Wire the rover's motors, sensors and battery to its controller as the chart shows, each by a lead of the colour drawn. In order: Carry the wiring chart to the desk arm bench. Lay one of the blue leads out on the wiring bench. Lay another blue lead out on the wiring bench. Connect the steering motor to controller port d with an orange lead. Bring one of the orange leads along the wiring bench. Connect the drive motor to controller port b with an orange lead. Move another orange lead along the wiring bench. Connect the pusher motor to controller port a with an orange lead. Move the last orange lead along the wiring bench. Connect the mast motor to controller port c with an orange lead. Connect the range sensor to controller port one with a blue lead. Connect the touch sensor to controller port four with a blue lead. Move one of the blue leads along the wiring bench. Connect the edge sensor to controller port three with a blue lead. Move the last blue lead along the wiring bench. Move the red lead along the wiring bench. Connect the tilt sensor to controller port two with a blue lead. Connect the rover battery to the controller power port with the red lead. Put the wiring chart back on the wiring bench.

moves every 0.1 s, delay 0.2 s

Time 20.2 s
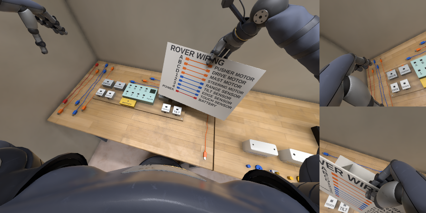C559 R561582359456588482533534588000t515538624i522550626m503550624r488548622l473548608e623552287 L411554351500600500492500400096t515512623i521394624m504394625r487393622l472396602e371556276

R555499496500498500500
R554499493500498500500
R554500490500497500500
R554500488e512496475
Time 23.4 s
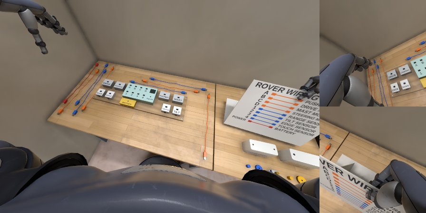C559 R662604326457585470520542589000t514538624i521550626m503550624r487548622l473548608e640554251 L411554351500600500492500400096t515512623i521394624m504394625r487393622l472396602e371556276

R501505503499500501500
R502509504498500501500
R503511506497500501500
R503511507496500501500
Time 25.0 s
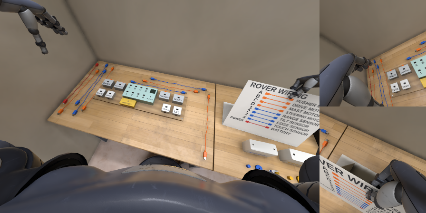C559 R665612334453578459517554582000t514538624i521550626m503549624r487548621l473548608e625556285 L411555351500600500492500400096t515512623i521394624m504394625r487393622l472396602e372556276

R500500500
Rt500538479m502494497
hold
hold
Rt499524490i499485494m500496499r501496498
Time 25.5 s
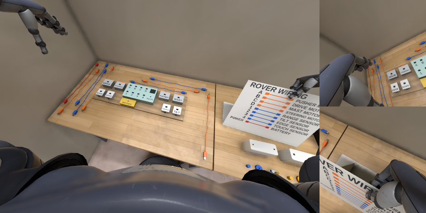C559 R665612334453578459517554582000t514538624i521550626m504549624r487548621l473548608e625556285 L411554351500600500492500400096t515512623i521394624m504394625r487393622l472396602e371556276

Rt500504499i500497499m500499500r500499500
Rt500499500i501501500m499501500r500501500l500501500
Rt500498500i502503501m500503500r500503500l500503500
Rt500498500i501505501m500504500r500503499l499504500
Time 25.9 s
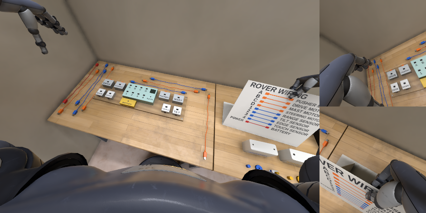C559 R665612334453578459517554582000t514536625i519551626m504550625r487548622l473548608e625556285 L411554351500600500492500400096t515512623i521394624m504394625r487393622l472396602e372556276

Rt500495500i500508500m500508500r500508500l499509500
R500500500t500487499i500515499m500515500r500517500l499516501
Rt500489499r500514500l500514501
Rt500495499i501509499m500510500r500510500l499510501
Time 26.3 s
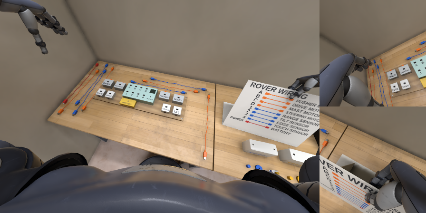C559 R665612334453578459517554582010t514532625i520557626m503557625r487554621l472555608e625556285 L411554351500600500492500400096t515512623i521394624m504394625r487393622l472396602e371556276

Ri501504500r500506500l501508500
Rt501501500
Rl501503500
R499499502t500493500i500507500m501506500r500507500l500507500e504501495
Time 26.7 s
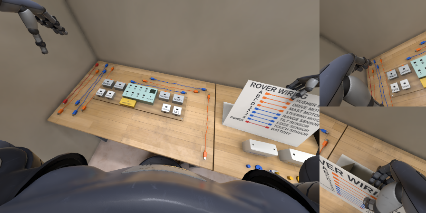C559 R665613334453578459517554582030t515524624i521569625m503569625r487569621l473571609e625556285 L411554351500600500492500400096t515512623i521394624m504394625r487393622l472396602e371556276

R496497505500499498500t500485500i500515500m501515500r500513501l500514500e514504481
R489493508500497496500t500481501i500518500m500518501r500518500l500516500
R482487512501496493500m500513500
R475482517502495490500t500493500
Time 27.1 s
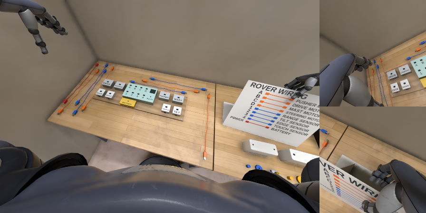C559 R663611336456579458517554583058t515511624i521584626m504583625r487583622l472586609e630557278 L411555351500600500492500400096t515512623i521394624m504394625r487393622l472396602e371556276

R470477522505494488500l500502499
R466474524507494486500
R465472522509495486500
R464472519511496488500
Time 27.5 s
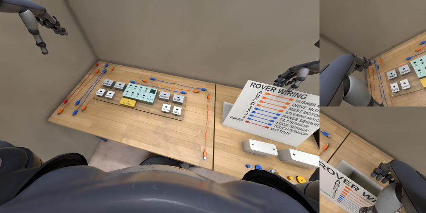C559 R653604344472587459519547586070t515504625i521589625m504589625r487589621l473589609e634556270 L411555351500600500492500400096t515512623i521394624m504394625r487393622l472396602e371556276

R464474514512497492500
R469479509511499496500
R483488504506500499500
R494497501502500500500
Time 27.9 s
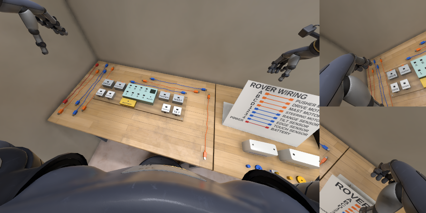C559 R639593352488596473520529594070t515504624i521589625m504589625r487589621l473588610e637554264 L411555351500600500492500400096t515512623i521394624m504394625r487393622l472396602e371556276

hold
hold
hold
hold
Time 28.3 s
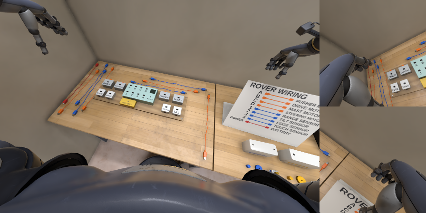C559 R636591353489597477521525595070t515504624i521589625m504589625r487589621l473588610e637553262 L411555351500600500492500400096t515512623i521394624m504394625r487393622l472396602e371556276

R501500500
R501501500
hold
hold
hold
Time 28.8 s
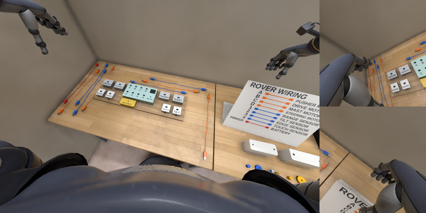C559 R636591353489597477521525595070t515504624i521589625m504589625r487589621l473588610e637554262 L411555351500600500492500400096t515512623i521394624m504394625r487393622l472396602e371556276

hold
Li499500500m500510500r500504501
Li497500500m500534493r500524499l501512505
Li495500500m501554471r501558481l504543504
Li495500500m502547457r502558455l507562480
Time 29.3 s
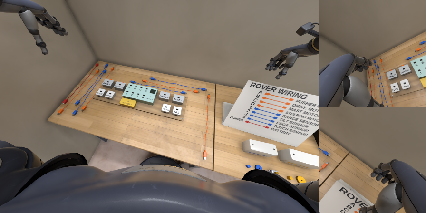C559 R636591353489597477521525595070t515504624i521589625m504589625r487589621l473588610e637554262 L411555351500600500492500400096t515512623i520394624m504401625r488396622l472396603e371556276

Lm502525463r502535452l505548456
Lr501509470l502520458
Lm500502493r501501490l500502479
Lm500500495
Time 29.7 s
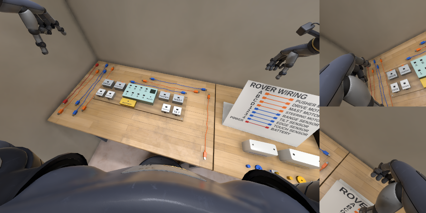C559 R636591353489597477521525595070t515504624i521589625m504589625r487589621l473588610e637554262 L411555351500600500492500400072t515512623i515395624m506456579r489460573l478463568e371556276

Lr500500498l501499498
Ri499501500m500499500 Lr500499495l501499497
Rt500496500i498506500m500486496r500492499l499502500 Lr500500498l501500498
Rt500490500i496512500m501463478r501472490l502482501 Lr500500498l500500499
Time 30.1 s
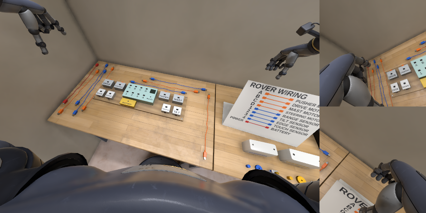C559 R636591353489597477521525595070t515504624i521589625m504589625r487589621l473588610e637554262 L411555351500600500492500400072t515512623i515395624m506456575r490460570l479462562e371556276

Rt500486499i495514498m502459460r502456468l506456486 Lr500500499
Rt500488499i496509498m501473458r502462454l506454464
Rm501491473r502482462l502474452
Rm500499490l500495468
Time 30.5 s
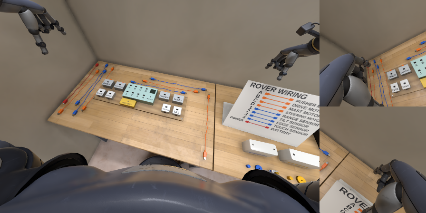C559 R636591353489597477521525595068t515492624i516603625m505547593r488549598l478553603e637554262 L411555351500600500492500400072t515512623i515395624m506456575r490460567l479461560e371556276

Rm500500497l500503488
Rr500500495l501501496
hold
Rr500500498l500500498
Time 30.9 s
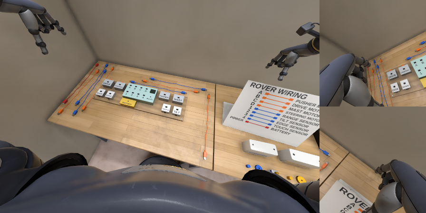C559 R636591353489597477521525595072t515488623i515605624m506544575r490540570l479539562e637554262 L411555351500600500492500400072t515512623i515395624m506456575r490460566l479461560e371556276

Rr500500499l500500499
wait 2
R494498505501500500500t500508502i500492502 L511507509500501501500t500492502i500514502
R487497510502500499500t500512502i500489502 L523514520500501502500t500488502i500518502
R483498515502501498500t500511501i500488501 L532519528501502503500t500489501i500515501
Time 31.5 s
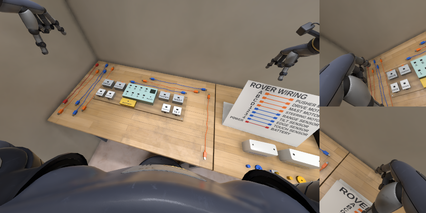C559 R636591353489597477521525595072t515488623i515605624m506544575r490540566l479539560e637554262 L411555351500600500492500400072t515512623i515395624m506456575r490460566l479461560e371556276

R481499518502501499500t500510500i500489500e496496511 L535522532501502504500t500490500i500511500
R480499518503500499500t500509499i500490499e495498511 L537524533501503504500t500491500i500511500
R479499516504501498500t500510500i500490500 L537524532501503504500t500490500i500511500
R479502516503501498500t500511500i500488500 L537525531501502504500t500490500i500512500
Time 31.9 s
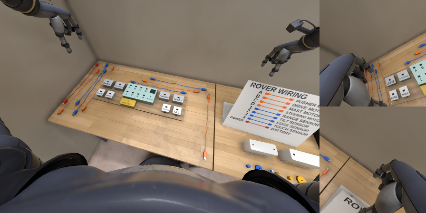C559 R629590358490597480522522595051t515501625i515590626m506544575r490540566l479539560e636552266 L423562362496600501489500401048t515499625i515414626m506456575r490460566l479461560e379561289

R479505516503500499500t500511500i500488500 L537527531501502504500t500491500i500506500
R480506517503500499500t500510500i500489500 L537527532502503504500t500491500i500505500
R480508517503501498500t500509500i500495500 L537528532502503504500t500491500
R480510516503501498500t500501499i500496499m500500499 L536528531501502504500t500498499i500506499
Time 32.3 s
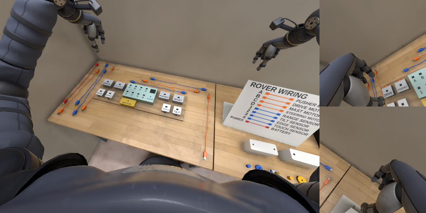C559 R620591366492599485523517596030t515514625i515576626m506543575r490540566l479539560e633554272 L439573376490599501485500401030t515487625i515428626m506456574r490460566l479461560e391566303

R480512515503501499500t501513497i502483496m500500497r500501498l500500498 L535529530501502504500t501487497i502516496m500500498r500500498l500499498
R481514516504501499500t500501500i500498500m501500500r500501500l500499500 L535530530502503504500t500498499i500502499m500500499r500500499l500499500
R481516516504501498500t501512498i501491498m500500499r500501499l500500499 L534531530502503504500t500489498i501506498m500500498r500500498l500500499
R480518515503500498500t500497501i499508502m500500502r500500501l500500501 L534531530502502504500t499502501i499491502m500500501r500500501l500500501
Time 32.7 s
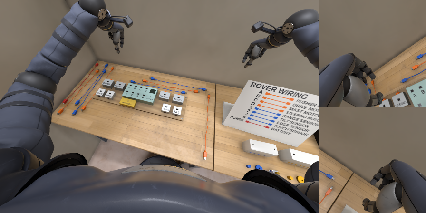C559 R612595373495599489525512596016t515523624i516566624m506543573r490540566l479539559e630556278 L454585390484599503482500402017t516478624i516436624m506456574r490460566l479461559e406570313

R481521515503500499500i499506501 L533532529501502504500
R481524515503501499500 L533534529501503504500e539501512
R482527514503501498500 L532535528502503504500
R483527513503501498500e489509511 L529533526502502504500
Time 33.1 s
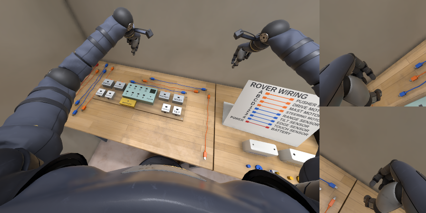C559 R603603381497600494526507596014t515526624i516567625m506543574r490540566l478539559e625560284 L469599403478597505478500402014t515474624i516433625m506456574r490460566l478461559e423572319

R485528512503501499500 L526532523502502503500
R487525510503500499500 L522527520502502502500
R490521507502500499500 L517522515501501502500
R494512504 L509512508
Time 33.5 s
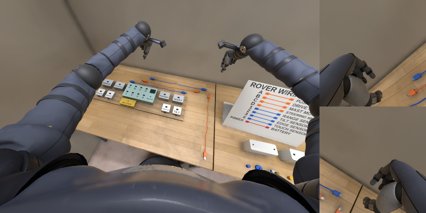C559 R596615387499600498527502596017t515524624i515569625m506543575r490540566l478539559e620564289 L482613414472596507474499403017t515476624i515431625m506456574r490460566l478461560e441572323

hold
hold
L498500500
hold
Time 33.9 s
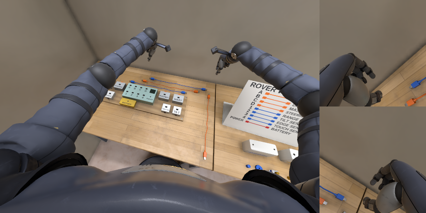C559 R593621389500600500527500596017t515524624i515569625m506543575r490540566l478539559e617567290 L487619418470595508473499404017t515476624i515431625m506456574r490460566l478461560e451571323

hold
hold
hold
R500501500 L499501500
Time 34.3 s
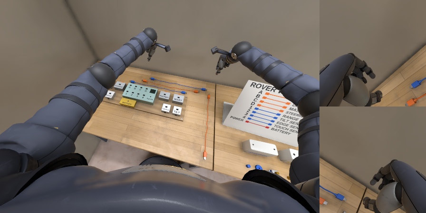C559 R593621389500600500527500596017t515524624i515569625m506543575r490540566l478539559e618567290 L487619419470595508473500404017t515476624i515431625m506456574r490460566l478461560e451572324

R500506500e501505500 L499506500e499506500
R500513500e501512500 L500513500e499513500
R500519500e501519499 L500519500e499519500
R500523500e500522499 L501523500e500522500
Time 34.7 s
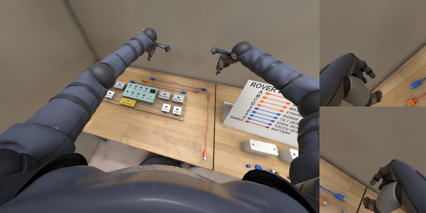C559 R593621389500600500527500596017t515524624i515569625m506543575r490540566l478539559e618568291 L487619419470595508473500404017t515476624i515431625m506456574r490460566l478461560e451572324

R500528500e499525500 L500528500e501525499
R500526500e499525500 L500527500e501525499
R499524500e500524500 L500524500e500524499
R499521500e500522500 L500522500e500522500
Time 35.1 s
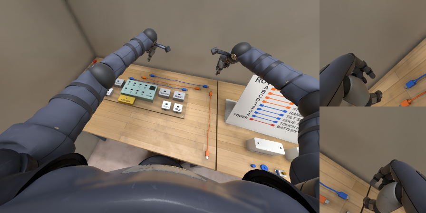C559 R594622389500600500527500596017t515524624i515569625m506543575r490540566l478539559e618567291 L487621419470595508473500404017t515476624i515431625m506456574r490460566l478461560e452572324

R500522499e500522500 L500522500e500522500
R500522499e500523499 L500522500e500523500
R500523500e500523500 L500522499e499523500
R500522500e500522500 L500522499e499523500
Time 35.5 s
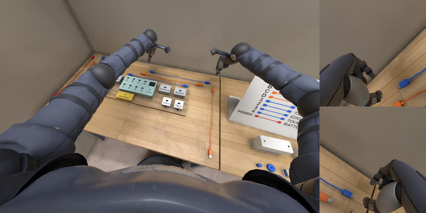C559 R593622389500600500527500596017t515524624i515569625m506543575r490540566l478539559e618568291 L487621419470595508473500404017t515476624i515431625m506456574r490460566l478461560e452572323

R500522500e500522500 L499522500e500522500
R500521500e500521500 L500521500e500521500
R500517500e501520500 L500517500e499520500
R500511500e501516500 L500511500e498516501
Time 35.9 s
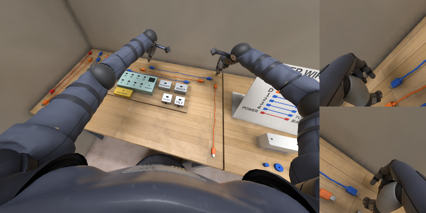C559 R593623389500600500527500596017t515524624i515569625m506543575r490540566l478539559e618568290 L487621419470595508473500404017t515476624i515431625m506456574r490460566l478461560e452572323

Le499507500
hold
hold
hold
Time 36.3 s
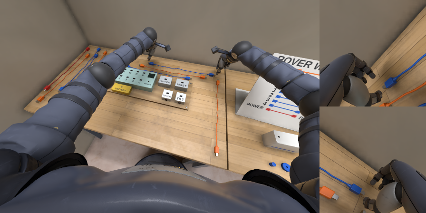C559 R593621389500600500527500596017t515524624i515569625m506543575r490540566l478539559e618567290 L487619419470595508473500404017t515476624i515431625m506456574r490460566l478461560e451571323

hold
R492506503t500504500i500497500 L504509500t500496500i499504500
R485512505500499500500m500500499 L507516499500501500500i500504499r500500499
R484517505t500503500 L508521499t500497500i500503500r499500500
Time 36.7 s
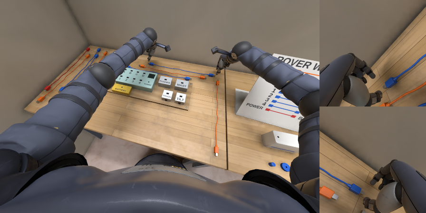C559 R593621389500600500527500596017t515524624i515569625m506543575r490540566l478539559e618567291 L487619419470595508473500404017t515476624i515431625m506456574r490460566l478461560e451571324

R488519504t500503500i500497500 L506522499t500498500i500503500r500500499
R492518503t500507498i500493498m500500498r500500498l501500498 L504520499t501494499i501507499m500500498r500500498l501500498
R497515501501500500500t500501500i500498500m500500501r500500499l501500500 L502515499t500498500i500502500m499500500r501500500l501500500
R499508500t499498501i499502501r500500501 L500509500t500502500i500498500m500500501r500500501
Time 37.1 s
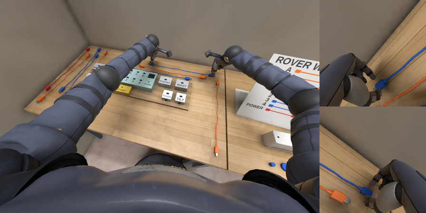C559 R587628391500600499526501596011t516528624i516566625m506543574r490540566l478539559e614570293 L490628418470595508472500404012t515472624i515434625m506456574r490460566l478461560e456574322

R500502500r500500501l500500501 L500503500
Li499496501
Rt500505500i500495500 Lt500497501i500502501
Rt501507500i501494500
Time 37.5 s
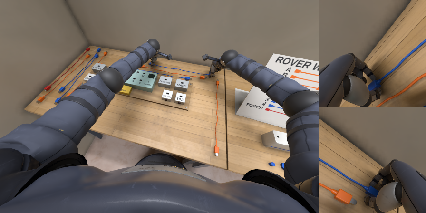C559 R587631392500600500526500596010t515529625i515565626m506543574r490540566l479539559e613572294 L490631418470595508472500404009t515471624i516437625m506456574r490460566l479461560e458575322

R500501500t500506500i501493500 Lt500495500i500505500
Rt500501499 Lt500494500i501507500
Rt500505498i501493498m500500499 Lt500494500i501507500
Rt501510497i502490496m500500497r500500497l500500498 Lt501497499i501504499
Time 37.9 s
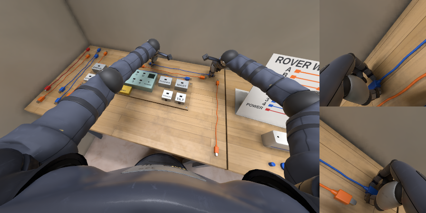C559 R587631392500600501526500596005t515533625i515561626m506543575r490540566l479539559e613572294 L490631419470595509472500404006t515468625i515438626m506456574r490460566l479461560e458575322

Rt501513496i502488495l501500497 Lt501493497i501508496m500500498r500500499l500500499
Rm500500497r500500497 Lt501489496i502512495m500500497r500500497l500500497
Rm500500497r500500497l501501497 Lt501488496i502512495m500500497
Rm500500497r500500497 Li502511496m500500497r500500497l501500497
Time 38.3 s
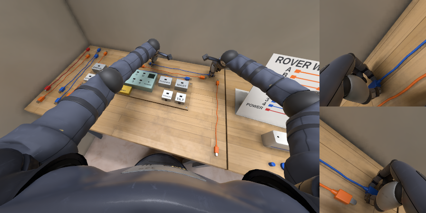C559 R587631392500600500526500596003t515533624i516559625m506543572r490540564l479539558e613572294 L490631419470595509472500404004t515467625i515440626m506456574r490460566l479461560e458575322

Rm500500497r500500497l500500498 Lm500500497r500500497
Rm500500497r500500497l500500498 Lm500500497l501499498
Lm500500497r500500497l500500498
Rm500500497r500501498l500501498
